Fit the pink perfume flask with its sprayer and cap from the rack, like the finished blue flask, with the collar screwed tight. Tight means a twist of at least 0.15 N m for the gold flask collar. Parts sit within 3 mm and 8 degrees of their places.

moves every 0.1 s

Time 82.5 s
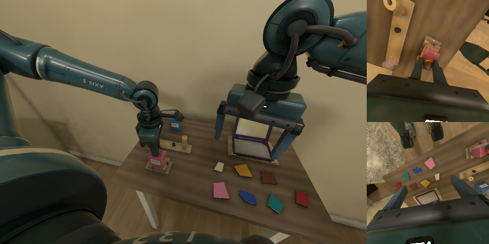C537 R540555301498600502410497543110e602516266 L481589329500600497495497400025e412506316

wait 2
L500500500500501500500
hold
L500500500500502500500
hold
L500500500500502500500
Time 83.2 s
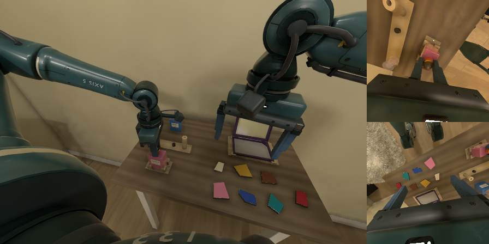C537 R540555301498600502410497543110e602516266 L481589329500600497493497400025e412506316

hold
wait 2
L500500500500502500500
hold
hold
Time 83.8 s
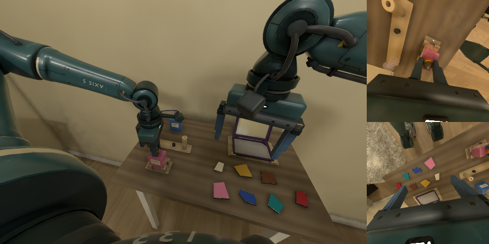C537 R540555301498600502410497543110e602516266 L481589329500600497491497400025e412506316

hold
hold
L500500500500501500500
hold
hold
L500500500500501500500
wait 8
L500500500500502500500
L500500500500503500500
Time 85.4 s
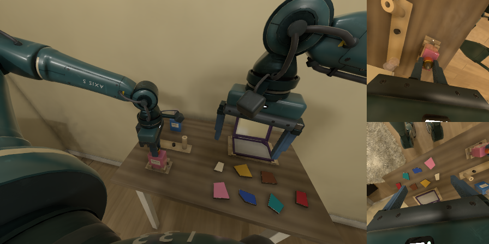C537 R540555301498600502410497543110e602516266 L481589329500600497490497401025e412506316

L500500500500504500500
L500500500500499500500
hold
hold
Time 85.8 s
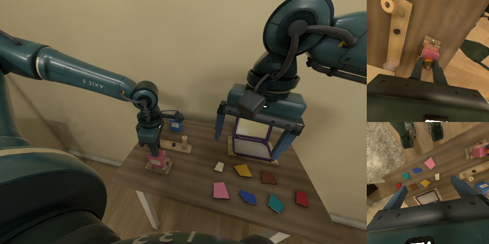C537 R540555301498600502410497543110e602516266 L481589329500600497490497401025e412506316

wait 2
L500500500500501500500
L500500500500502500500
L500500500500502500500
L499500500500502500500
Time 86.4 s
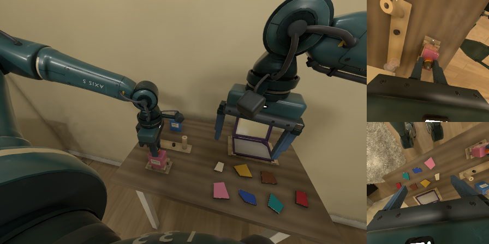C537 R540555301498600502410497543110e602516266 L481589329500600497488497401025e412506316

L500500500500503500500
hold
L500500500500503500500
hold
